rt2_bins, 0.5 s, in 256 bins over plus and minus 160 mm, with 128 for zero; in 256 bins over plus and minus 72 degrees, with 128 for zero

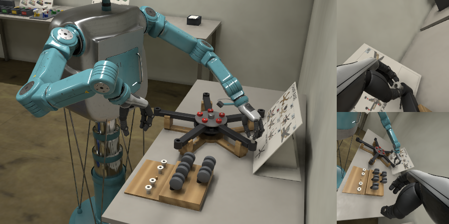R 473 -345 370, 0 0 -100, 26 97 0, 46, tips 15 16 125, 23 77 125, 6 77 126. L 623 235 126, 20 -3 -98, -96 21 -20, 16, tips 16 -30 124, 24 -61 126, 6 -61 125. Base. Camera 1126 -1109 941, -51 73 -46, 81 58 2

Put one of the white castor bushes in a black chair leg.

0 128 128 128 128 128 128 133 128 128 128 128 128 128 128 128 128 132 127 123 130 142 128 253 128 128 128 128 128 128 128 128 128 128 128 128
